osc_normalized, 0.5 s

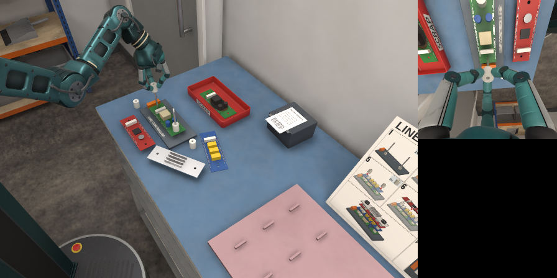R 356 446 134, 0 0 -100, -100 5 0, 16, tips 0 -15 151, 15 8 152, -14 8 151. Base. Camera 544 -406 790, 0 67 -74, 100 -1 -1

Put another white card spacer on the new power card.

[0.000, -0.001, -0.162, 0.000, 0.000, 0.000, 0.99, 0.000, 0.000, 0.000, -0.001, -0.007, -0.001, 0.000, 0.000, 0.000, 0.000, 0.000, 0.000]
